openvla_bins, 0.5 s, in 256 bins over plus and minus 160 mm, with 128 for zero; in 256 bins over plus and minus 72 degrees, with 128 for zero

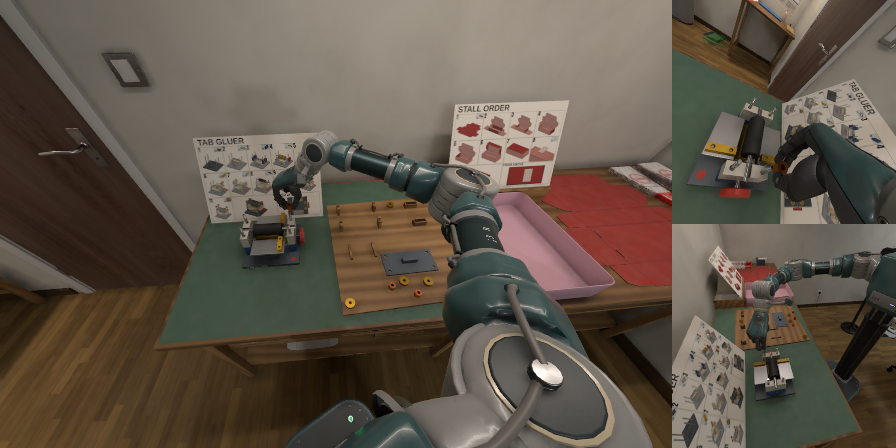R -142 -58 685, -1 68 74, -97 -20 17, 10, tips 15 34 124, 24 58 125, 6 60 125, -10 43 56, -22 42 51. Base. Head -30 47. Camera 621, 0 -68 -73

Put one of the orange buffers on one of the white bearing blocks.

126 133 129 128 128 128 0 128 128 128 128 128 128 128 128 128 128 128 128 128 128 128 128 128 128 128 128
